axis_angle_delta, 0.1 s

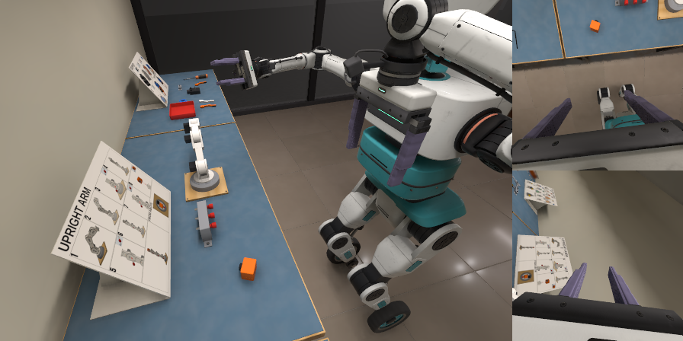R 570 -341 406, 80 57 19, 11 -45 89, 52. L 342 171 342, 0 0 -100, 0 -100 0, 128. Base. Camera 690 511 654, -21 -76 -62, -96 29 -3

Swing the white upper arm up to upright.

right position: 2.5 -3.1 -7.5; rotation: 0.80 0.57 -0.15 40.3
left position: 0.0 0.0 0.0
base: 0.0 0.0 0.0
